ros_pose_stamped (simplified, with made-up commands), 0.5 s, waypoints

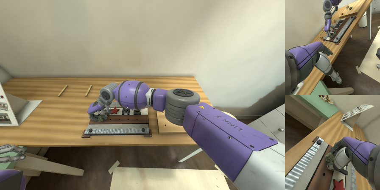R 443 243 10, 0 0 -100, -1 100 0, 35, tips 15 20 124, 24 70 125, 6 69 124, -10 43 56. L 191 458 108, 0 0 -100, -86 50 0, 93, tips 15 8 124, 21 -98 127, 4 -102 125, -12 -103 122. Base. Head 0 47. Camera 163 0 500, 68 0 -73, 0 -100 0
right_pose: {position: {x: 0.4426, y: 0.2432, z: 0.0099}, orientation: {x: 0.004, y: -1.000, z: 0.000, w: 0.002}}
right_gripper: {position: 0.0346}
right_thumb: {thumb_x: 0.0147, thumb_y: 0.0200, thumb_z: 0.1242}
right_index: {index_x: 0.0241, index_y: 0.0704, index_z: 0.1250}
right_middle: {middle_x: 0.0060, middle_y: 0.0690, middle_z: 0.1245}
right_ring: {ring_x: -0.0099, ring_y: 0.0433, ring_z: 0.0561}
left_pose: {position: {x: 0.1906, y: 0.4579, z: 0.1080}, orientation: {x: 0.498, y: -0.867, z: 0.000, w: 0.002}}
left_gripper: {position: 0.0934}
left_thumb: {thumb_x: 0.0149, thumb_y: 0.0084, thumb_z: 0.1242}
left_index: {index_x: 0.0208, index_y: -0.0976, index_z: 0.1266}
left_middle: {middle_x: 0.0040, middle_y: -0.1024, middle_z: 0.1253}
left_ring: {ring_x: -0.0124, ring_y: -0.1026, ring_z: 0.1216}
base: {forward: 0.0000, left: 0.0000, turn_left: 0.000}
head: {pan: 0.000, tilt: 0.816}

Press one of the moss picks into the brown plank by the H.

right_pose: {position: {x: 0.4414, y: 0.2431, z: 0.0097}, orientation: {x: 0.004, y: -1.000, z: 0.001, w: 0.003}}
right_gripper: {position: 0.0490}
right_thumb: {thumb_x: 0.0154, thumb_y: 0.0135, thumb_z: 0.1243}
right_index: {index_x: 0.0241, index_y: 0.0769, index_z: 0.1251}
right_middle: {middle_x: 0.0060, middle_y: 0.0784, middle_z: 0.1246}
right_ring: {ring_x: -0.0099, ring_y: 0.0413, ring_z: 0.0611}
left_pose: {position: {x: 0.1905, y: 0.4579, z: 0.1081}, orientation: {x: 0.498, y: -0.867, z: 0.000, w: 0.001}}
left_gripper: {position: 0.0935}
left_thumb: {thumb_x: 0.0147, thumb_y: 0.0088, thumb_z: 0.1240}
left_index: {index_x: 0.0210, index_y: -0.1012, index_z: 0.1255}
left_middle: {middle_x: 0.0040, middle_y: -0.1026, middle_z: 0.1253}
left_ring: {ring_x: -0.0125, ring_y: -0.1029, ring_z: 0.1215}
base: {forward: -0.0001, left: 0.0001, turn_left: 0.000}
head: {pan: 0.000, tilt: 0.817}
